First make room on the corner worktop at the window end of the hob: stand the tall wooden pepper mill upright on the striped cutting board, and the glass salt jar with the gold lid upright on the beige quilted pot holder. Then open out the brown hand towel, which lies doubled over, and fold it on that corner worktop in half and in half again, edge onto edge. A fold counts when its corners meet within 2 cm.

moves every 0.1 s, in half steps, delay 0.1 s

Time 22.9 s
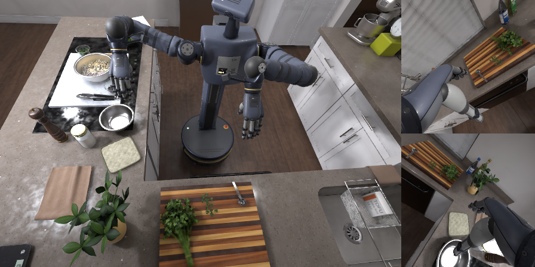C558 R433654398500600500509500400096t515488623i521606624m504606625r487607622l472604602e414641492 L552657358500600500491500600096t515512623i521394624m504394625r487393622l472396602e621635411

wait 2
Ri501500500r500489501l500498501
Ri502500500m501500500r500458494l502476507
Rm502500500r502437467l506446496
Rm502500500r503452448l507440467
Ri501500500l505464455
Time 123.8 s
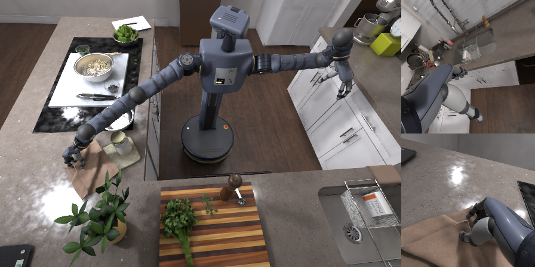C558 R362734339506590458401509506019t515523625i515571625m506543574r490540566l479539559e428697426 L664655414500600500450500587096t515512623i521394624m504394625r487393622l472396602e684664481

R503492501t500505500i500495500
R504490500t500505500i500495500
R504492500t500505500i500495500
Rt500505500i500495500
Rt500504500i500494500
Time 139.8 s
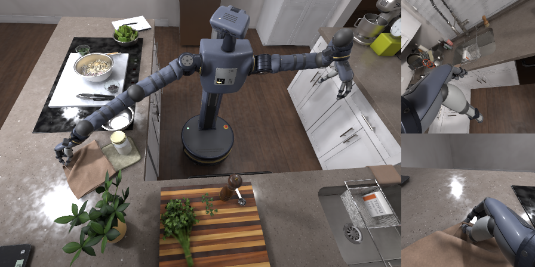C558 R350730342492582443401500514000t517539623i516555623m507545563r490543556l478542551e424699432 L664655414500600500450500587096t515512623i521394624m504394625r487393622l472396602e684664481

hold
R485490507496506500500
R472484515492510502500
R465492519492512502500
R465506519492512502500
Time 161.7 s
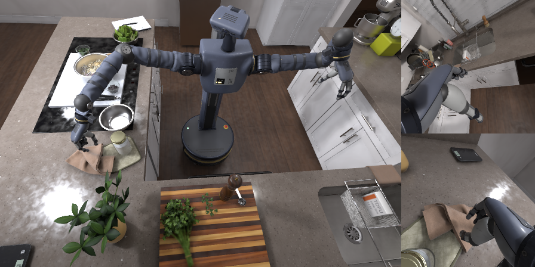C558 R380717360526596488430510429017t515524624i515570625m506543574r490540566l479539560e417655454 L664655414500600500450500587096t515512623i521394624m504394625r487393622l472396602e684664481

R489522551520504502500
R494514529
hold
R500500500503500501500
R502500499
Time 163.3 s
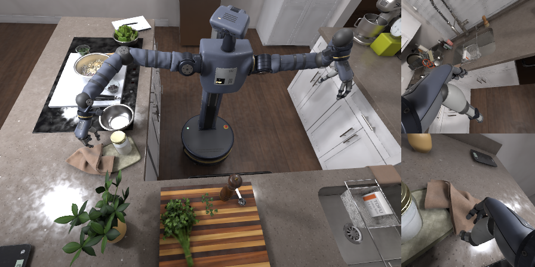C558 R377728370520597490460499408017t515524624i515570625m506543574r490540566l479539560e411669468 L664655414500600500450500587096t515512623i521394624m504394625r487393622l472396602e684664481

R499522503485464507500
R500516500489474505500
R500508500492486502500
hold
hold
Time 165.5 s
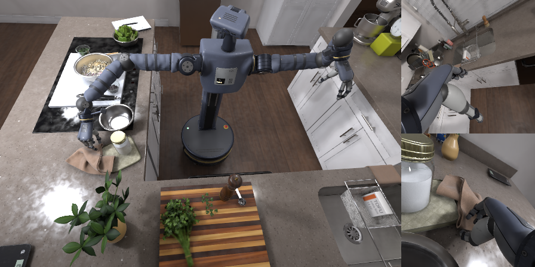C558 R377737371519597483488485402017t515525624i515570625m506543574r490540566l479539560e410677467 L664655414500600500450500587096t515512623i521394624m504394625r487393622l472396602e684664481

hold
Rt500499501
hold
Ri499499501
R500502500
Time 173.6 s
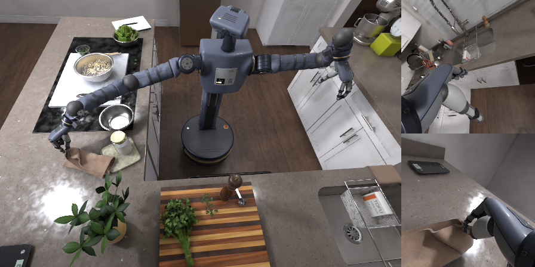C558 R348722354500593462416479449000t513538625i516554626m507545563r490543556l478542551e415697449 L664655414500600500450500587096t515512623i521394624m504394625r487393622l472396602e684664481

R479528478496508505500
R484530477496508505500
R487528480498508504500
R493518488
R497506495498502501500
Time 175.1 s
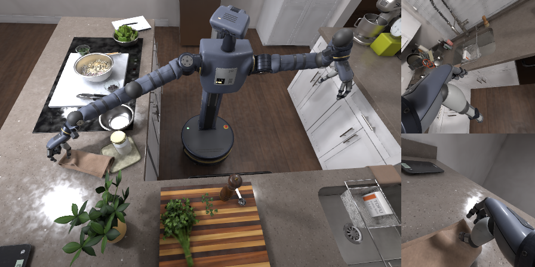C558 R343729347495591459414475456025t515519624i515575625m507544573r490541563l479540559e421698436 L664655414500600500450500587096t515512623i521394624m504394625r487393622l472396602e684664481

Rt500501500i500499500r500500502
hold
Rr500499501
Rr500499501
hold
R500496500
R504478502502506496500
R510458505505512492500
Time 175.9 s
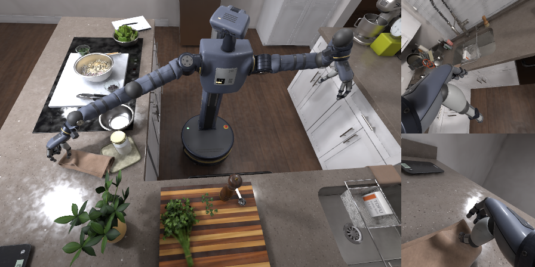C558 R343728347495591460413477457025t515519624i515574625m507544574r490540566l479540559e421697436 L664655414500600500450500587096t515512623i521394624m504394625r487393622l472396602e684664481

R526444508506518487500
R541444510507526481500
R564462513511534477500
R584482514514538473500
R590496513514540473500
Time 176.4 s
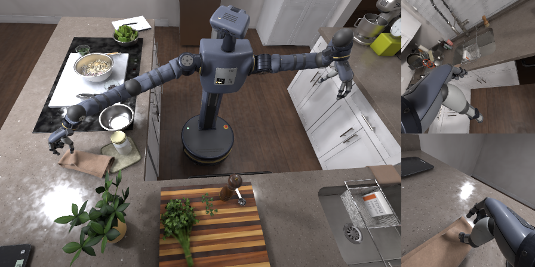C558 R354717350501594466403493477025t515519624i515574625m507544574r490540566l479540559e420695438 L664655414500600500450500587096t515512623i521394624m504394625r487393622l472396602e684664481

R583500513514536473500
R569502509511530477500
R552502508507522481500
R531502505505512490500
hold
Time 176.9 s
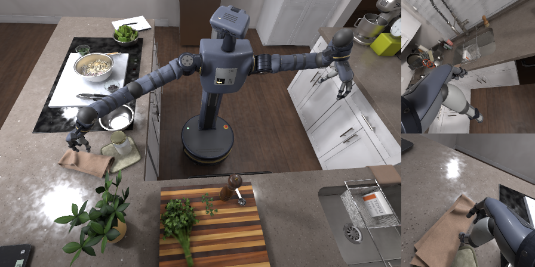C558 R373717353511596473401513505025t515519624i515574625m507544574r490540566l479540559e422697435 L664656414500600500450500587096t515512623i521394624m504394625r487393622l472396602e684664481

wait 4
R502500499
hold
hold
hold
R482502497492502502500t500505500i500496500
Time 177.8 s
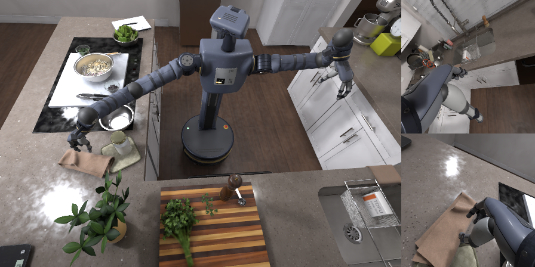C558 R373717353512596474401513506025t515519624i515574625m507544574r490540566l479540559e422697434 L664655414500600500450500587096t515512623i521394624m504394625r487393622l472396602e684664481

R458506493483504506500
R436510492476506510500i500496500
R425512489471508511500t500504500i500496500e490500518
R420514488468508513500i500496500
R420514488469508514500t500502500i500498500
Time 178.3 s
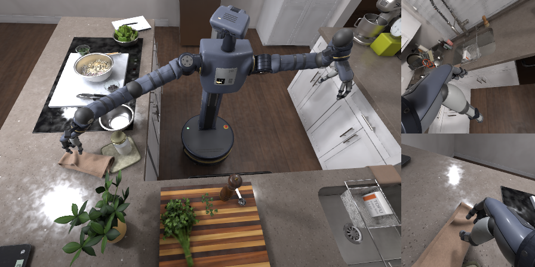C558 R361719351505591459401509508017t516524624i515569625m507544574r490540566l479540559e421698437 L664655414500600500450500587096t515512623i521394624m504394625r487393622l472396602e684664481

R430524489471508513500t500509498i501492498m500500498r500501498l500500499
R444534489471508511500t500503499i500497499m499500500r500501500l500499500
R462542491477506509500t500509498i501491498m500500498r500500498l500500499
R475542494483504506500t500499501i500502501m500500501r500500501l500500501
R487526498489502505500t500505499i500496499m500500499r500500499l500500499
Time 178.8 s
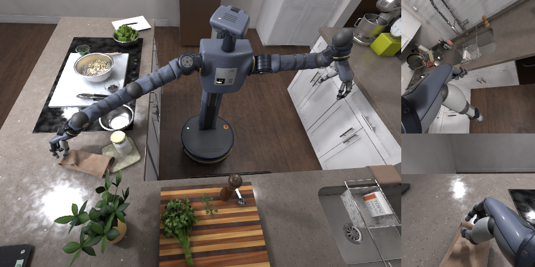C558 R344726347493578437401502513006t516532623i516562624m506544573r490541565l479539559e421701438 L664655414500600500450500587096t515512623i521394624m504394625r487393622l472396602e684664481

R496508500t499494502i498506502m500500502r500500501l500500501
Ri499505501r500500501
hold
R500502500t500498500
R500512500
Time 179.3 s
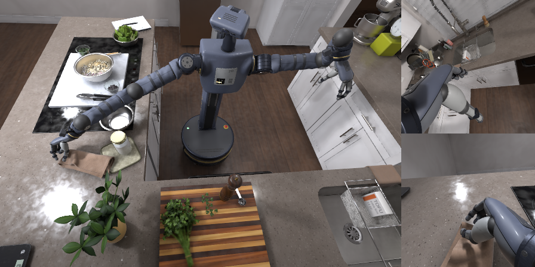C558 R343729346491574434401500513011t515528625i515566625m506544574r490540566l478539560e421703438 L664655414500600500450500587096t515512623i521394624m504394625r487393622l472396602e684664481

R500522500
R500526500
R500524500
R500516500
hold
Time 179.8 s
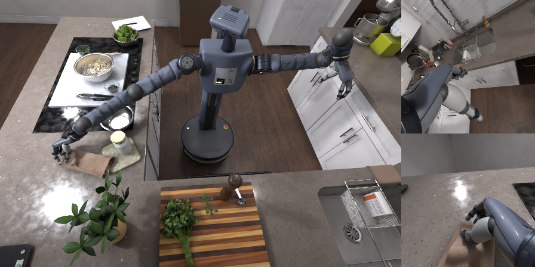C558 R342734346491574434401500513012t515528624i515566625m506544575r490540566l478539560e422704438 L664655414500600500450500587096t515512623i521394624m504394625r487393622l472396602e684664481

hold
Rt500505500i500497500
hold
Rt500505500i500496500
Rt500505500i500496500
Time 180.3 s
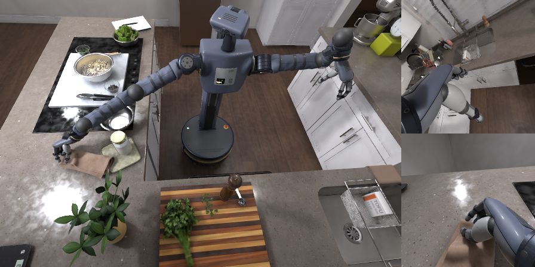C558 R342735346491574434401500513007t515531625i515564625m506544574r490540566l478539560e422704438 L664655414500600500450500587096t515512623i521394624m504394625r487393622l472396602e684664481

Rt500505500i500496500
Rt500505499i501496500
Rt500506499i501496500
Ri500496500
Ri500496500
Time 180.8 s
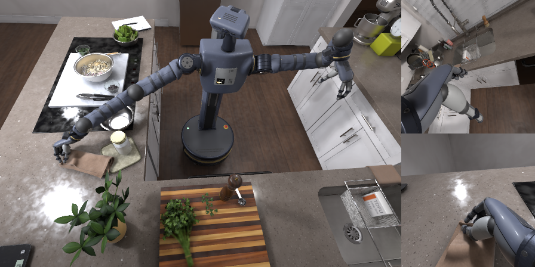C558 R342735346491574434401500513000t516538624i516558625m506544574r490540566l478539560e422704438 L664655414500600500450500587096t515512623i521394624m504394625r487393622l472396602e684664481

Rt499503500i500495500
Rt500504500i501494500
Rt500505500i501494499
Rt499507499i501492498
Rt500506499i501495499
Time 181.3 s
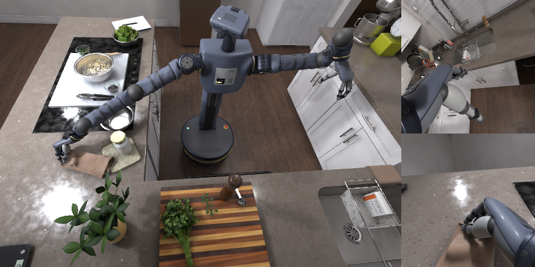C558 R342735346491574434401500513000t515539626i516556627m506544574r490540566l478539560e422704438 L664655414500600500450500587096t515512623i521394624m504394625r487393622l472396602e684664481

Rt500512496i502486496m500500498r500500499l501500499
Rt502521492i504478492m500500497r500500497l501500497
Rt502526489i505473489m500500497
Rm500500497r500500497l501500497
Rm500500497r500500497
Rm500500497r500500497l500500498
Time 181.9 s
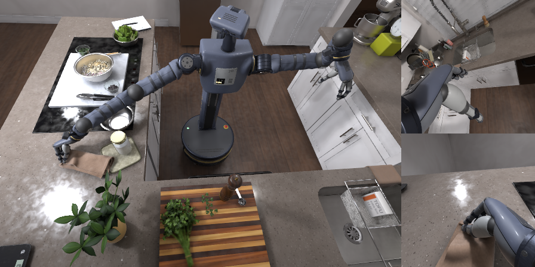C558 R342735346491574434401500513000t515539626i516553626m506544571r490540563l479539557e422704438 L664655414500600500450500587096t515512623i521394624m504394625r487393622l472396602e684664481

Rm500500497r500500497l500500498
Rm500500497r500500497l500500498
Rm500500497l500501498
Rm500500497r499501498l500501498
hold
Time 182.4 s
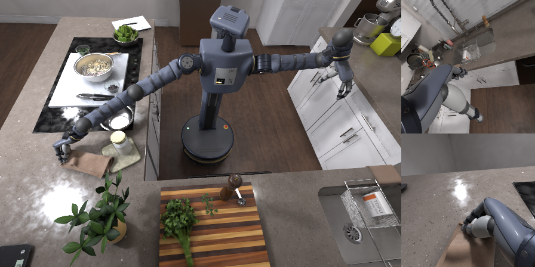C558 R342735346491574434401500513000t515539626i516553626m506544566r491540558l479540553e422704438 L664655414500600500450500587096t515512623i521394624m504394625r487393622l472396602e684664481

Rm500501498r500501499l500501499
Rr500501499l500501499
R497494499499500503500
R496488500498500508500r500501499
R492486502498502513500r500501499
R488490503497502514500
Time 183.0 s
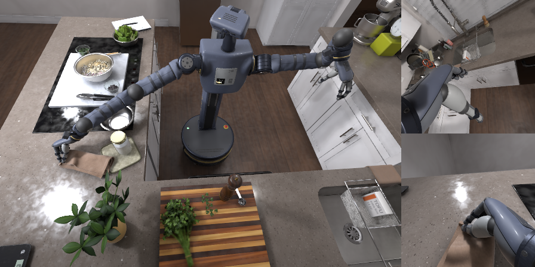C558 R342733346488573433401496514000t515539626i516553626m506545563r490542556l478541551e422704439 L664655414500600500450500587096t515512623i521394624m504394625r487393622l472396602e684664481

R485496502497500514500
R483498503497500514500
R488500503498500508500
R494500501
hold
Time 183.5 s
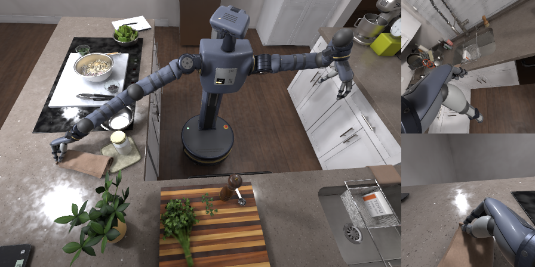C558 R338732347481570431402487514000t515539626i516553626m506545563r490542556l478541551e421705440 L664655414500600500450500587096t515512623i521394624m504394625r487393622l472396602e684664481

R500500500501500502500
hold
hold
R497498499
R494496501499500503500t502520492i504480492m500500501r500500501l500500501
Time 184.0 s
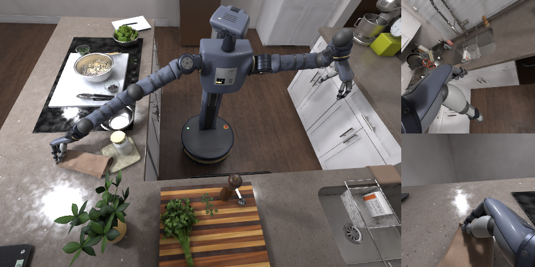C558 R338732347480570432402486514000t515539626i516553626m506545563r490542556l478541551e421705440 L664655414500600500450500587096t515512623i521394624m504394625r487393622l472396602e684664481

R492494502t500505496i501496497m500499505r500500503
R492492502500500504500t500490499i499511500m500498508r500498508l500499505
R494480501504502502500t500487499i499515499m500500506r500499506l501498507
R499466498506504499500t499496501i499505500m500500503r500499503
R519450493510508494500t499495500i499506500m500500502r500500502l501499503
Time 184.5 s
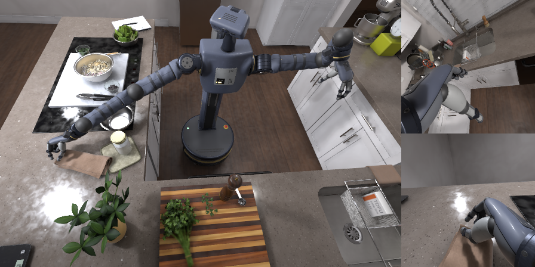C558 R336729347478571433402484515010t515529624i515565625m507544571r490541563l479540557e422704439 L664655414500600500450500587096t515512623i521394624m504394625r487393622l472396602e684664481

R542444488517512490500t500497500i500502500m500500502r500500502
R572456484522514489500m500500502r500500502l500500501
R594474478523516488500m500500502
R604488474523516488500r500499501
R603494472523516488500e531492451
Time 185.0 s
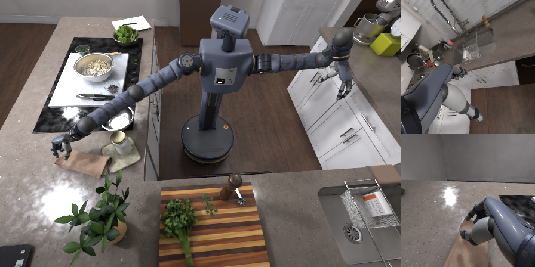C558 R352719344478583449404490524014t515526624i515567626m507544574r490541565l479539560e424701433 L664655414500600500450500587096t515512623i521394624m504394625r487393622l472396602e684664481

R595502472523516488500
R591510473522516489500
R588520472520516490500
R581524472518516491500
R569522474515514493500
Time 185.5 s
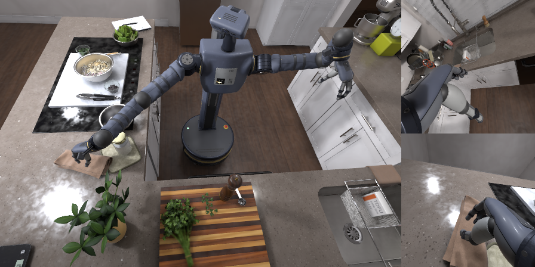C558 R377721337480593468407493537014t515526624i515567626m507544574r490540566l479539560e435699419 L664655414500600500450500587096t515512623i521394624m504394625r487393622l472396602e684664481

R554518481510510494500
R530510491507506496500
R511502498
hold
hold
